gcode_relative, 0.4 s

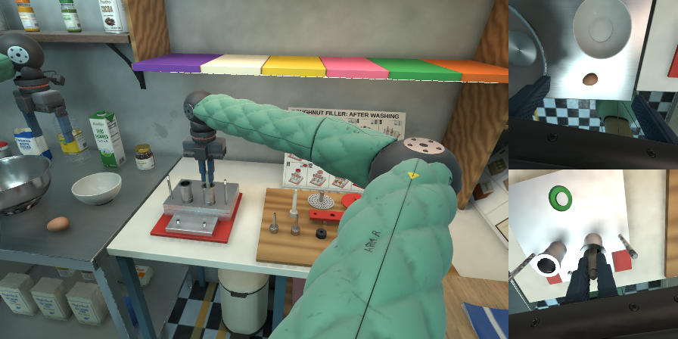R 796 56 146, 0 0 -100, 19 -98 0, 11. L 674 458 270, 0 0 -100, 0 -100 0, 110. Base. Camera 202 -290 551, 83 28 -49, 32 -95 1

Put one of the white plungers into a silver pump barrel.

T1 G91 G1 X-0.1 Y0.3 Z-2.9 A-0.2 B0.0 C0.0 S25.7
T2 G91 G1 X-0.4 Y0.0 Z0.2
